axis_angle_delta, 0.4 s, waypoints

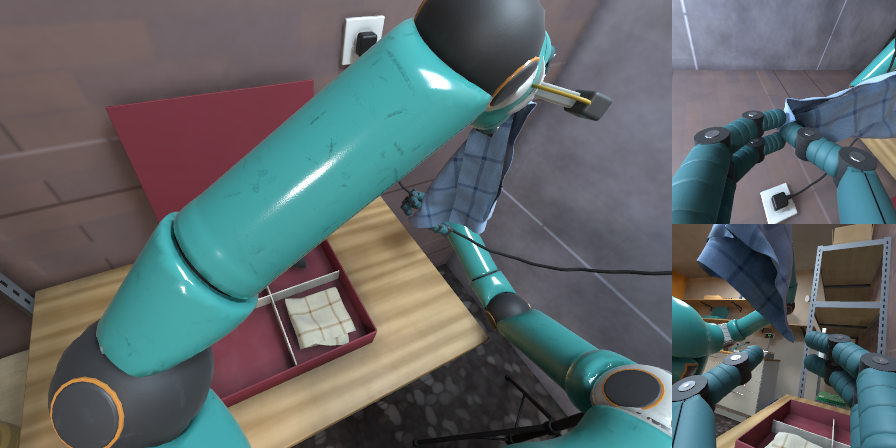R 523 -224 969, -29 82 50, 96 22 20, 36, tips 0 -27 146, 12 26 147, -12 26 147. L 448 -187 1276, 28 -85 -43, -14 41 -90, 0, tips 0 6 143, 12 -6 145, -12 -5 145. Base. Camera 252 191 1447, 53 -39 -75, -51 -85 8

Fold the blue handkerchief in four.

right position: 0.0 0.0 0.0; thumb: 0.0 -0.1 0.0; index: 0.0 0.0 0.0; middle: 0.0 -0.1 0.0
left position: 0.0 0.0 0.0; gripper: 0.0; thumb: 0.0 -0.4 -0.2; index: 0.0 0.5 -0.2; middle: 0.0 0.4 -0.2
base: 0.0 0.0 0.0
